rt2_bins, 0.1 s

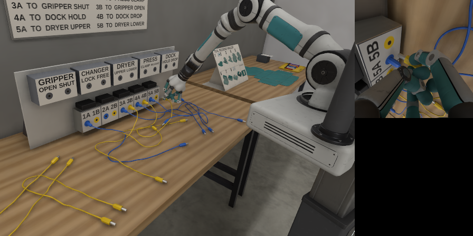R 794 87 79, 42 32 -85, -87 43 -26, 30, tips 0 29 98, 6 -7 143, 16 22 108, -10 8 146, 14 5 119. Base. Camera -252 791 593, 71 -54 -45, -57 -82 9

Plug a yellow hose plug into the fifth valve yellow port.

0 131 129 126 128 128 128 231 128 128 128 128 128 128 128 128 128 128 128 128 128 128 128 128 128 128
